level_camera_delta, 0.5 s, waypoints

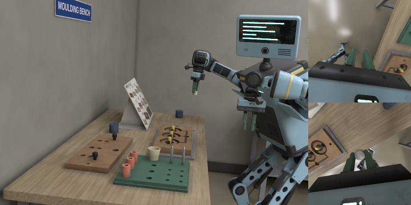R 274 304 2006, -8 100 6, 43 -2 90, 28. L 426 348 1336, 0 100 0, -98 0 18, 21. Base. Camera 519, 1 19 98, 100 -6 0

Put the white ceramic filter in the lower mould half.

R500500500500500500473 L501499500500499500500 B533587468
